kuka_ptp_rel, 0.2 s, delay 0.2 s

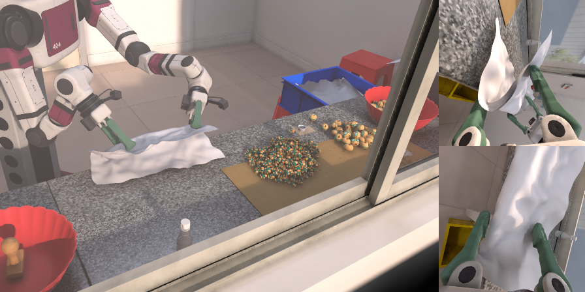R joints 11 6 142 2 -110 -48, 430 -276 799, 67 -3 -74, 59 -59 55, 80. L joints 59 -12 49 59 -64 41, 590 -157 803, 17 -92 -36, 30 -30 91, 65. Torso joints 595. Camera 845 -1125 1433, -15 82 -56, 97 23 8

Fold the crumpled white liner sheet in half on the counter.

R: PTP_REL {A1 -0.03, A2 0.07, A3 0.01, A4 0.08, A5 0.03, A6 0.06}
L: PTP_REL {A1 -5.77, A2 -1.08, A3 9.25, A4 -2.43, A5 -2.03, A6 0.95}
L: GRIP(96.3)
